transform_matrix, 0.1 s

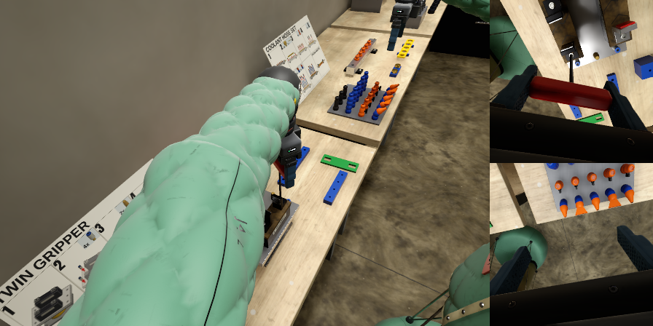R 512 -671 318, 0 0 -100, 0 -100 0, 110. L 600 6 261, 0 0 -100, 82 -57 0, 83. Base. Camera 376 408 738, 45 -56 -70, -83 -54 -11
right matrix: 1.000 0.000 -0.002 0.512 0.000 -1.000 0.001 -0.671 -0.002 -0.001 -1.000 0.318; gripper: 0.110
left matrix: 0.568 0.823 -0.002 0.600 0.823 -0.568 -0.001 0.006 -0.002 -0.001 -1.000 0.261; gripper: 0.083
base: 0.000 0.000 0.000

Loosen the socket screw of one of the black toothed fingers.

right matrix: 1.000 0.000 -0.002 0.512 0.000 -1.000 0.002 -0.671 -0.002 -0.002 -1.000 0.318
left matrix: 0.336 0.942 -0.002 0.600 0.942 -0.336 0.000 0.006 -0.001 -0.002 -1.000 0.264; gripper: 0.060
